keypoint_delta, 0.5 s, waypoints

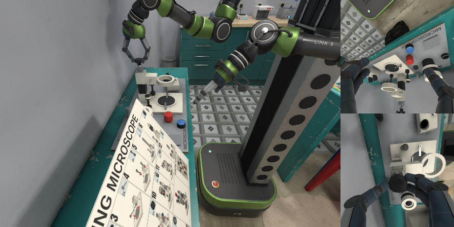R -146 248 709, 1 100 0, 100 -1 -5, 29, tips 0 -23 145, 12 22 146, -12 23 146. L 132 316 522, -36 87 34, -68 0 -73, 109, tips 0 64 146, 12 -63 147, -12 -62 147. Base. Camera 1279, -1 62 79, 100 2 0

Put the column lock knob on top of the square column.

R502510502517501508483501491t500512496i500490497m500490497 L501500500503499503497500497t500499500i500500500m500500500 B500500500
